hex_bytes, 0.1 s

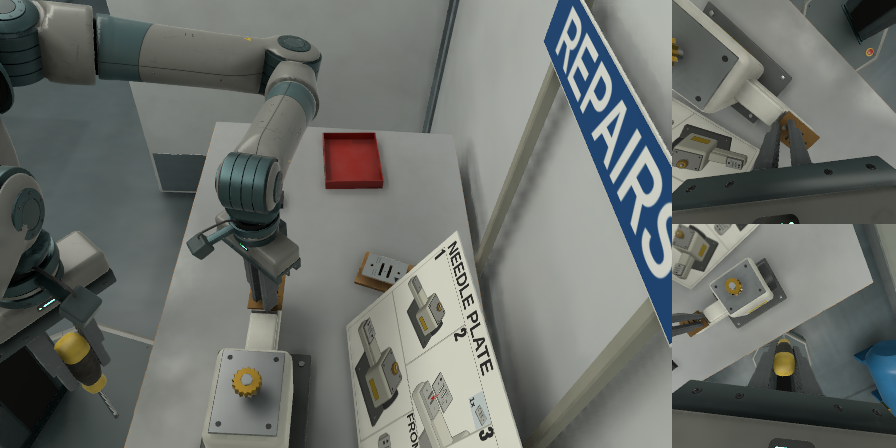R -260 579 285, 0 100 0, -65 0 -76, 29. L -82 747 492, 2 100 -1, -74 2 67, 15. Base. Camera 870, 3 75 66, 100 -4 0

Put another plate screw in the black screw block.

800800800800800800FFF8028077FF7F78017FAE8E800800800
